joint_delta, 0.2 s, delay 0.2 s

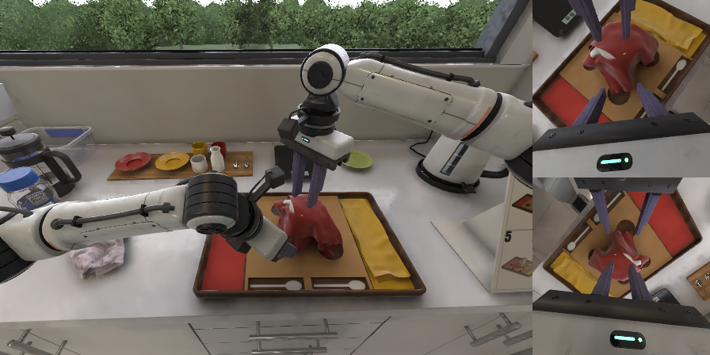R joints 95 26 -82 88 94 -100 -65, 491 -109 140, 0 0 -100, 80 61 0, 34. L joints 72 24 -78 118 56 -79 45, 432 -45 61, 36 -38 -86, -73 -69 0, 72. Torso joints 339. Base. Head -3 39. Camera 156 -5 470, 78 -4 -63, -5 -100 0

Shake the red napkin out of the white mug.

R491502497504492507500500 L485485486472477518493500 B500500500
